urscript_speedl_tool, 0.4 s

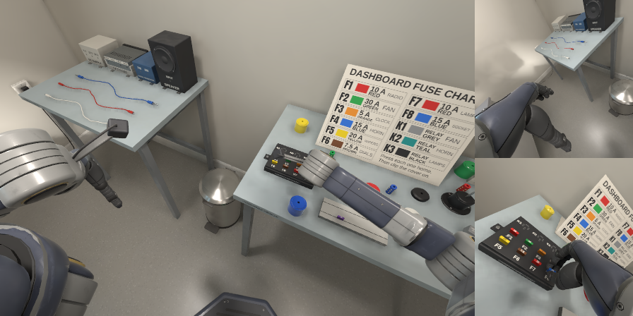R 236 579 408, 8 99 7, 46 -10 88, 0, tips 15 40 124, 24 54 125, 6 54 124, -10 43 56, -22 41 51. L -285 393 247, 7 100 7, 71 0 -71, 96, tips 15 12 123, 21 -106 124, 4 -106 125, -13 -107 122, -28 -104 102. Base. Camera 626, 0 77 63, 100 0 0

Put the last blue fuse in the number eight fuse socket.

speedl(in_tool([0.000, 0.000, 0.008, 0.00, 0.00, 0.00]), a=5) # right
rq_move(255) # right
set_thumb([0.000, 0.000, 0.000]) # right
set_index([0.000, 0.000, 0.000]) # right
set_middle([0.000, 0.000, 0.000]) # right
set_ring([0.000, 0.000, 0.000]) # right
set_little([0.000, 0.000, 0.000]) # right
speedl(in_tool([0.000, 0.000, 0.000, 0.00, 0.00, 0.00]), a=5) # left
rq_move(0) # left
set_thumb([0.000, 0.000, 0.000]) # left
set_index([0.000, 0.000, 0.000]) # left
set_middle([0.000, 0.000, 0.000]) # left
set_ring([0.000, 0.000, 0.000]) # left
set_little([0.000, 0.000, 0.000]) # left
set_base([0.000, 0.000, 0.000])
